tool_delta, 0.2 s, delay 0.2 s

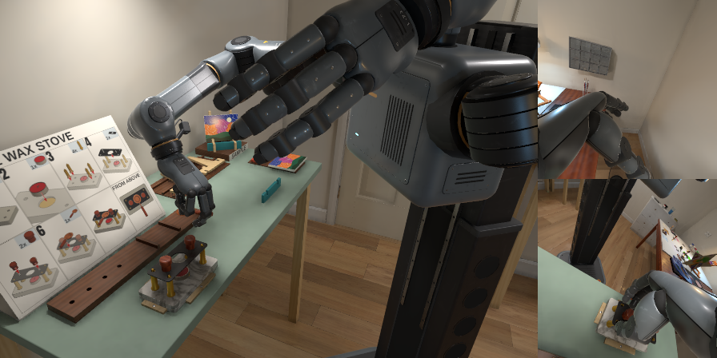R -157 437 691, -12 99 3, 82 11 -56, 34, tips 16 22 123, 26 72 124, 6 72 125, -13 41 64. L -5 78 314, -78 61 14, 22 5 97, 96, tips 17 13 122, 29 -106 123, 6 -107 125, -18 -107 121. Base. Camera 563, 1 45 89, 100 -3 0

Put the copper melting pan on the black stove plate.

R551469499518482447501t500499500i500500501m500500500r500500502 L500500500t500500500i500500500m500500500r500500500
